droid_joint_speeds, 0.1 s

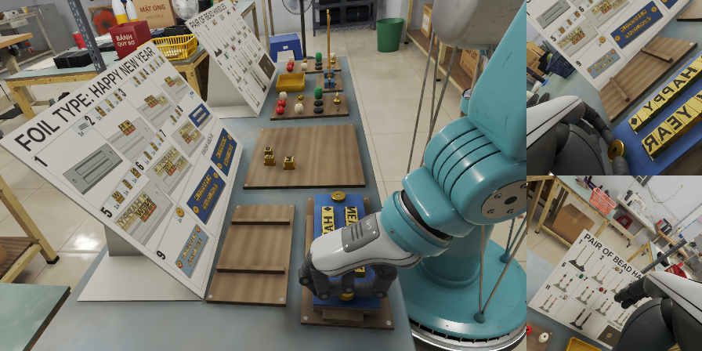R joints 41 8 -35 118 8 -114 38, 464 -89 320, 0 0 -100, 100 0 0, 96, tips 15 -12 123, 21 106 124, 4 106 125. L joints -17 84 -54 87 -64 -23 164, 214 573 18, 0 0 -100, -96 -27 0, 10, tips 18 -29 106, 18 -63 108, 6 -44 64. Torso joints 426. Base. Camera 170 822 379, 38 -73 -56, -92 -38 -13

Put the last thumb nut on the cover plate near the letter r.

[0.00, 0.00, 0.00, 0.00, 0.00, 0.00, 0.00, 0.00, 0.000, 0.000, 0.000, 0.000, 0.000, 0.000, 0.000, 0.000, 0.000, 0.00, -0.02, 0.00, -0.02, -0.01, 0.00, 0.00, 1.00, 0.000, 0.000, 0.000, 0.000, 0.000, 0.000, 0.000, 0.000, 0.000, 0.000, 0.000, 0.000, 0.00]
